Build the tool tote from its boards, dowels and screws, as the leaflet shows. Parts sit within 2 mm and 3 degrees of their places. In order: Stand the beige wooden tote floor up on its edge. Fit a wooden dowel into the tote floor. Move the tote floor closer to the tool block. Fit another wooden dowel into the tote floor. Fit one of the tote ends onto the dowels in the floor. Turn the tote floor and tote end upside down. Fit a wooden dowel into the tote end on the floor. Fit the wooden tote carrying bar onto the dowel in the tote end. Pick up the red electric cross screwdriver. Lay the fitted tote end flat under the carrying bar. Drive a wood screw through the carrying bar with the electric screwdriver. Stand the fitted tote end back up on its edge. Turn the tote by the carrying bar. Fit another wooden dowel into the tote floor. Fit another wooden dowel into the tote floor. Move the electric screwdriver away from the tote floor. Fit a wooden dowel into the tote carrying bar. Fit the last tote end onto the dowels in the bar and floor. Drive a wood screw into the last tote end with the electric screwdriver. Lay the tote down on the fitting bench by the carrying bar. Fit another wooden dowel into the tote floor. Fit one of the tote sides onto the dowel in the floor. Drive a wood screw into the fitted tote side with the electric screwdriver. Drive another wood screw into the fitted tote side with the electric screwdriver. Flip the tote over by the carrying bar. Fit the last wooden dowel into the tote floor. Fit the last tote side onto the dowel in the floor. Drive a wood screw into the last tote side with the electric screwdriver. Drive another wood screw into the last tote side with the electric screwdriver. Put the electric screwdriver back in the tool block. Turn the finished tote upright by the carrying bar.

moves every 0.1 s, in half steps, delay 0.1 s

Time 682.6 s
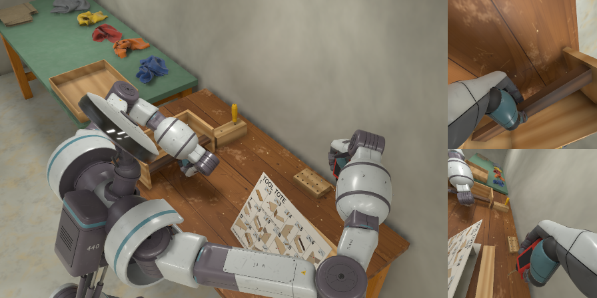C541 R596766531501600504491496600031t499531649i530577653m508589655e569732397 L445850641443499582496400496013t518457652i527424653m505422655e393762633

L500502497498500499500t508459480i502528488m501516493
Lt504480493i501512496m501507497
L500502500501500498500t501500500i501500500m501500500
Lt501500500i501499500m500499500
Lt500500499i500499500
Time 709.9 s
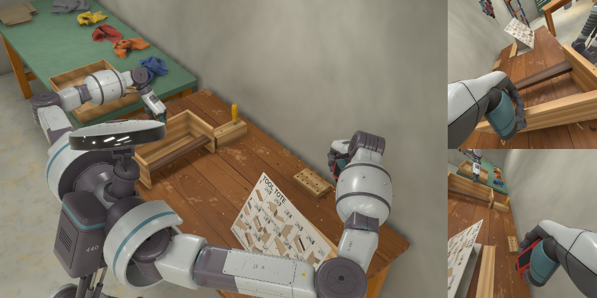C541 R595765530501600505491496599031t500531650i532576653m508589655e569732397 L419831674499600502418498557000t523451628i529437631m509445577e323761615

Lt503489495i503508495m500499497
Lt504482490i505514490m500499499
Lt505480490i506516490m500499501
Lt505480490m500500503
Lt505481490i506515490
Lm500501502
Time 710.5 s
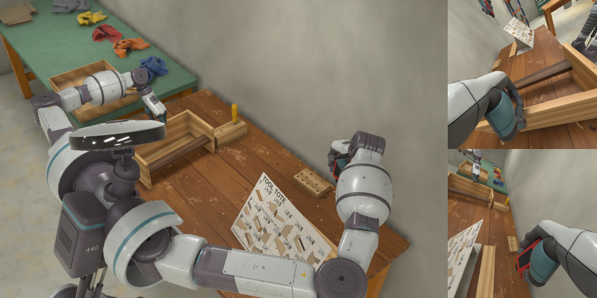C541 R595765530501600505491496599031t500531650i532576653m508589655e569732397 L419832674499600502418498557000t523452626i529437629m509443576e324761615

hold
L502546500
L502548500t504482491i506514491
L502550500
L502552500
L502554500
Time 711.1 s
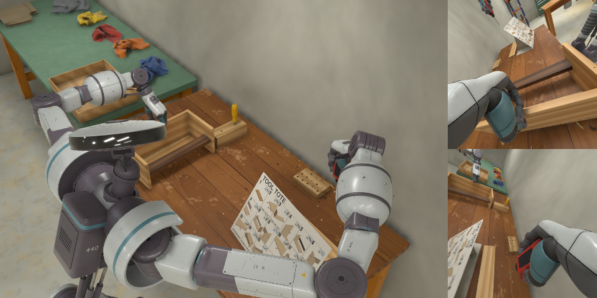C541 R595765530501600505491495599031t500531650i532576653m508589655e569732397 L419832674499600502418498557000t523452625i529437628m509444578e324762615

L502554500
L502554500
hold
hold
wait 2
L502518500t503486495i505512494m500500501
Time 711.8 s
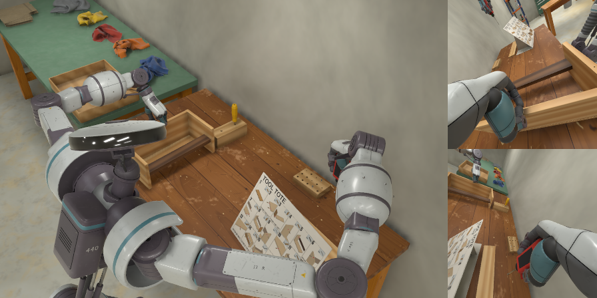C541 R595765529501600505491495599031t500531650i532576653m508589655e569732397 L419833674499600502418498557000t523452625i529437628m509444578e324762615

L502484500t502493498i503502500m500501505
Rt520546484 L502450500t500508505i500486506m500499509
L500424500t500516506i499479507m500501512
L499440496500500498500i498480507m500501510
Lt500509503i499491502m500501506
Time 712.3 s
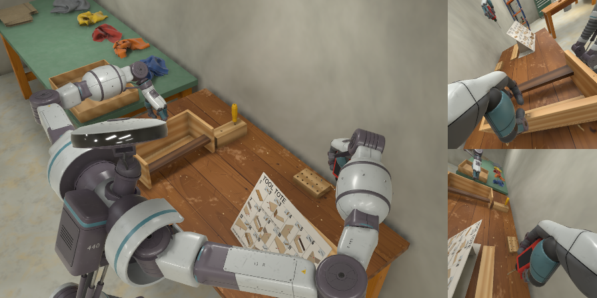C541 R596765531501600504491496600032t501531650i532577653m508589655e569732397 L419822675499600501418499557007t523461631i529422635m509445589e323759615

Lt500501501i498499500
Lt500498500i498503499
Lt500497500
L498502500i500503500
Lt501498501i500502500
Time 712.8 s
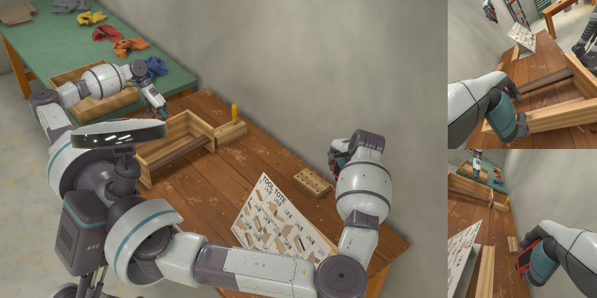C541 R596765531501600504491496600032t501531650i532577653m508589655e569732397 L419822674500600500418499557011t523464632i527419636m509446592e322758614

Lt501498501i500502500
hold
Li499501500
Lt500499500
L498502500t500499500i500501500
